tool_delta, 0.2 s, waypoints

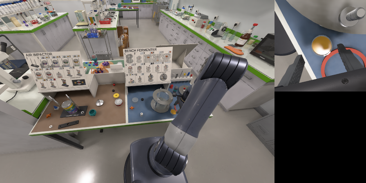R 331 676 401, -17 99 0, 4 0 100, 68. Base. Head -6 49. Camera 751, 0 75 66, 100 0 0

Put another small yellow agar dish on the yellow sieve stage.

R496502520501501497500 B500500500
